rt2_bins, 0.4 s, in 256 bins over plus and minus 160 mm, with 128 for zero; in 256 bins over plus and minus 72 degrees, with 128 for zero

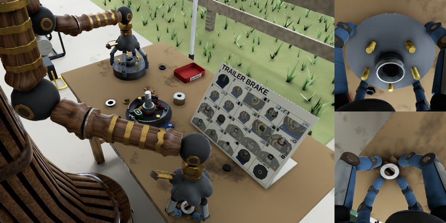R 324 -506 23, -1 -1 -100, 100 -1 -1, 58, tips 0 -39 179, 39 0 179, 0 38 179, -39 0 179. L 594 338 46, 0 0 -100, -70 72 0, 182, tips 0 102 180, 100 0 180, 0 -100 179, -101 0 179. Base. Camera 22 -794 797, 45 60 -66, 81 -59 0

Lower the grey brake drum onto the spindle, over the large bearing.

0 128 128 128 128 128 128 180 128 128 128 128 128 128 128 128 128 128 128 128 128 128 148 128 128 128 37 128 128 128 128 128 128 128 128 128 128 128 128 128 128 128
